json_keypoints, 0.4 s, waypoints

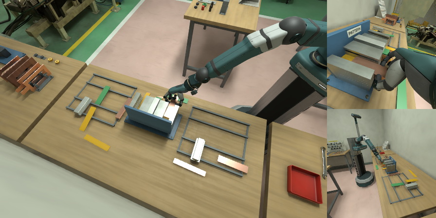R 813 -189 83, 34 33 -88, 64 -77 -4, 18, tips 17 23 108, 20 68 108, 7 45 63. Base. Camera 1051 214 842, -21 -46 -87, -91 42 -1
{"arm": {"points": [772.1, -229.0, 188.1, 801.0, -174.4, 83.5, 825.4, -203.7, 81.9], "thumb": [17.5, 23.2, 107.6], "index": [19.6, 67.8, 108.3], "middle": [6.5, 44.7, 62.8]}, "base": [0.0, 0.0, 0.000]}

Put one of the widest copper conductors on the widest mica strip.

{"arm": {"points": [771.5, -229.9, 188.0, 796.2, -170.0, 83.8, 829.0, -209.5, 81.5], "thumb": [14.8, 11.4, 109.8], "index": [18.5, 80.8, 108.7], "middle": [6.5, 43.7, 65.8]}}
